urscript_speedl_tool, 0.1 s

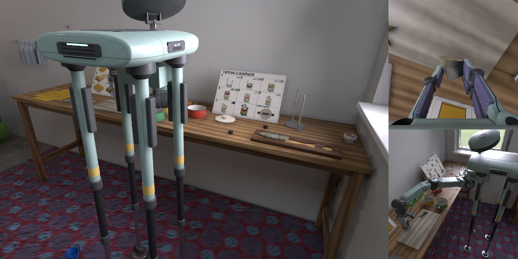R -542 473 1680, 0 100 0, -100 0 5, 38. Base. Camera 548, 1 40 92, 100 -2 0

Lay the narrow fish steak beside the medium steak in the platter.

speedl(in_tool([0.002, -0.004, -0.005, 0.00, 0.00, 0.00]), a=5)
rq_move(183)
set_base([0.000, 0.000, 0.00])
